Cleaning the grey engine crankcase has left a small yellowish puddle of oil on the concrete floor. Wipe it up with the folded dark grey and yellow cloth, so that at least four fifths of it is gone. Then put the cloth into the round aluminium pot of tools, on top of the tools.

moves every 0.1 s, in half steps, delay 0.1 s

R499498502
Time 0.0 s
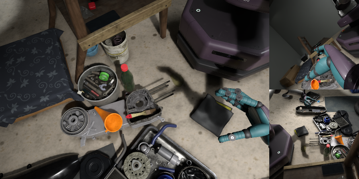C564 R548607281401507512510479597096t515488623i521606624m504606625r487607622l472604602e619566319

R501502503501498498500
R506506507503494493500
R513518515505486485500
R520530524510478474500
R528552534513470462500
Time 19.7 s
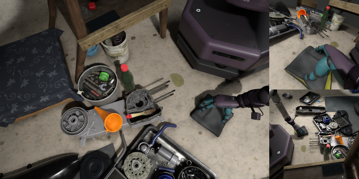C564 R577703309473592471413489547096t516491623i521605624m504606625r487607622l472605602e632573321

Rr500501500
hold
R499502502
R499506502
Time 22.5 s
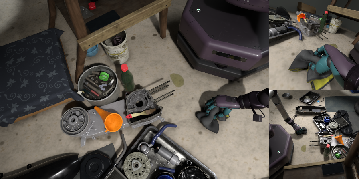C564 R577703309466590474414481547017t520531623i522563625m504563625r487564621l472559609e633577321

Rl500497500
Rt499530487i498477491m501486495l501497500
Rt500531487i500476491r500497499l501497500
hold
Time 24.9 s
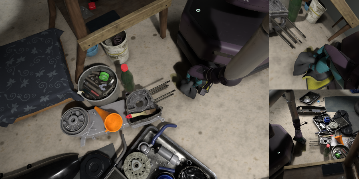C564 R555694350501600505438497579015t516527625i522556627m503557627r487559620l472550609e580557324

R489556524
R494536515i498475489r500498500
Rt504541482i498474489m503483492
hold
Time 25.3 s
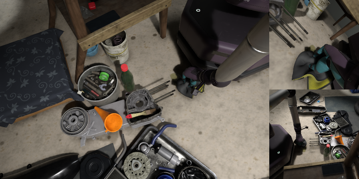C564 R553702353502600505438497579014t516528625i521557627m502557628r488558621l472550609e579564323

Rt504542482r500498499
hold
Rr500498499
hold
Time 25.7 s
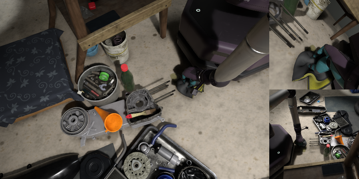C564 R553702354502600505439497579014t517527625i522556627m506557628r488557620l472550609e579564323

R499504502
R500504509502498501500
R497504521501498503500
R488504541
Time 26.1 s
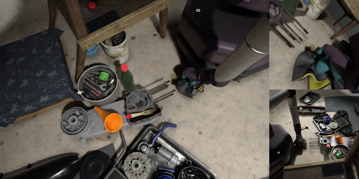C564 R553702354502600505438497579014t517527625i522555627m506556628r488557620l472549609e580564323

R479504558
R467504569
R459504572
R455504572
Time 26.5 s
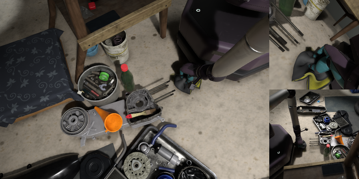C564 R550702362501600504438497578014t517527625i522555627m506556628r488556620l472549609e580567323

R451504572
R447504566
R444504556
R448504523
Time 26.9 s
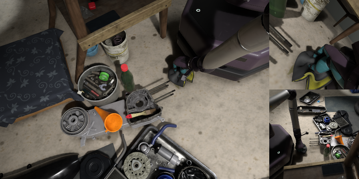C564 R542703373501600504438498578014t517526625i522555627m506556628r488556620l472549609e577570324

R459504484
R476504450
R499504429
R518506420
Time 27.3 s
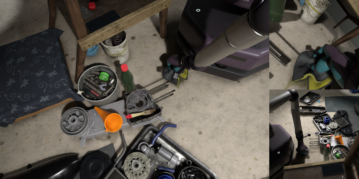C564 R536702372501600505438497578014t517527625i522556627m506556628r488556620l472549609e571569326

R529506419m499483492
R536506420
R543508423
R554508437
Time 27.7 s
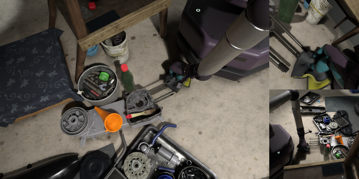C564 R539702361500600506438496578014t517528625i522556627m506557628r488556620l472549609e570566327

R560508459
R552506497t503542481
R532508532
R510508561
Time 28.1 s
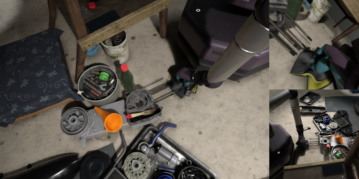C564 R547703354500600506438495578014t517528625i522556627m506557628r488556620l472549609e574565325

R492506577
R479506582
R469504580
R461504577i496474488
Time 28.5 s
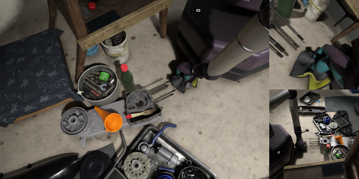C564 R546703364501600504438497578014t517527625i522556627m506556628r488556620l472549609e576567324

R455504572
R451504546i496475489
R451504516t503544481
R469504477i496475489
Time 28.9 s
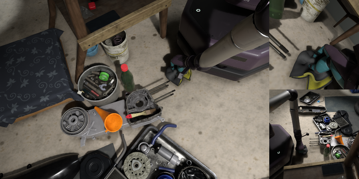C564 R540703374501600504438497578014t517527626i523555627m506556628r488556620l472549609e574570325

R488504449
R508506427
R523506418i497474488m499483491
R532506418
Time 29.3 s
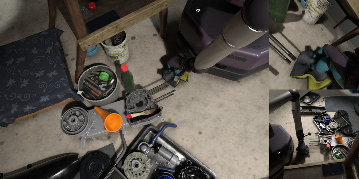C564 R537703367500600506438496578013t517528626i522556627m505556628r488556620l472549609e568566328

R537508420m502482491
R544506425t504544481i498473488m505483492
R547506438
R537508475
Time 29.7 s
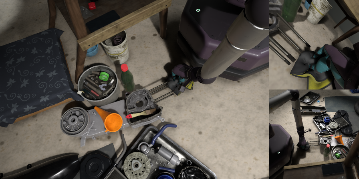C564 R542703356500600506438495578013t516528626i521556627m500556628r488556620l472549609e570565327

R521508518
R501508553m505482491
R490506572
R481506583t504545480i497473488r500499500
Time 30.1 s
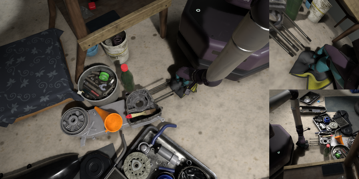C564 R545703356500600504438497578013t516527626i521555627m500555628r488555620l472549609e571565327

R473504585t504546480
R470504583
R470504578
R473504565
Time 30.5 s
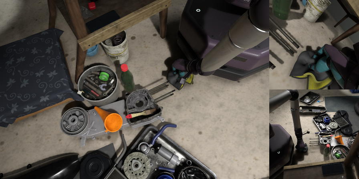C564 R541703368501600504438498578013t516526626i522554627m501554628r488555620l472549609e571567327

R478504545
R486504527
hold
R496504509
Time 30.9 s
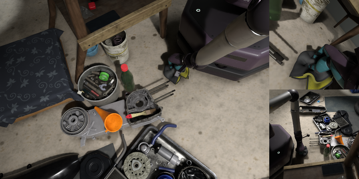C564 R538703376501600504438498578013t516526626i522554627m501554628r488555620l472549609e571570326

hold
hold
hold
R498494504
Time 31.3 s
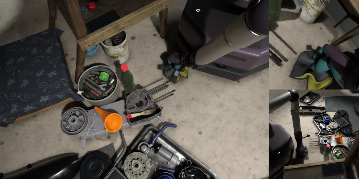C564 R537703376501600504438498578013t516526626i522554627m501554628r488555620l472549609e571570326

R498478504501500503500
R495448502499502506500
R494416499498502510500r500499500
R489388495497504512500e532398501
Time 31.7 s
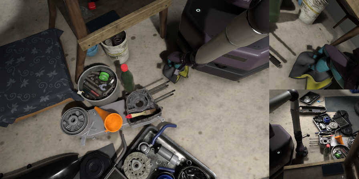C564 R537700377500600504438497578013t516526626i522554627m501554628r488555620l472549609e572567326

R482372492497504512500e527378514
R469368486494504513500r501498500e511366533
R457368483494504513500e496362553
R442376479494506513500e483368569
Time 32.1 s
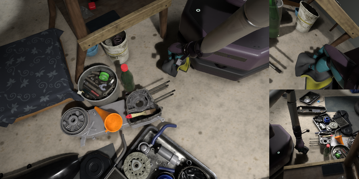C564 R534680375494600502440495580013t516526626i522554627m501554628r487554620l472549609e577549328

R431382474494506513500r500498499
R423388472494506513500
R420390469494504513500
R417390470494504513500
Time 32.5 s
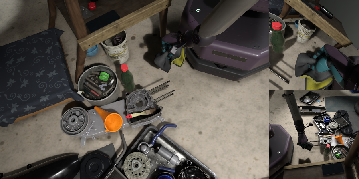C564 R523660371487599498443494582013t515526626i522554627m501554628r488554620l472549609e574527340

R413394468494504513500
R406404465494504513500
R397420461494506515500
R385440458494506515500
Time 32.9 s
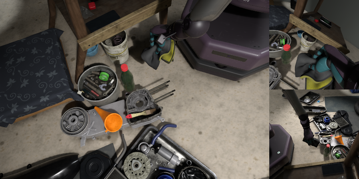C564 R508642365480598495445493583013t515526626i522554627m500554628r487554620l472549609e572514353

R378460455494504515500e465516509
R373474457494504513500e454534499
R369484460494504513500e448544494
R365490464492504512500e441552496
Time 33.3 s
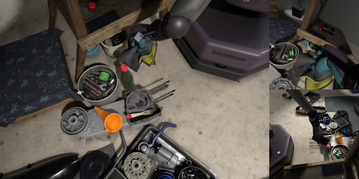C564 R488634357472596492448492585013t515526626i522554627m500554628r487554620l472549609e566515356

R363494468492504514500e437560498
R363502474492504514500
R366510478494504515500
R377530482494504513500
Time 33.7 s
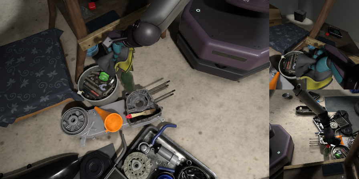C564 R465632351466593489450492586013t515526626i522554627m500555628r487554620l472549609e556524356

R393552485495504511500
R417576490
R437592494
R456604496
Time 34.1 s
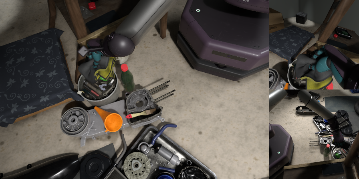C564 R445642348461591488453492588013t515526626i522554627m500555628r487554620l472549609e542544357

R467608496e470612489
R477598498e478602490
R483584499
R490570498
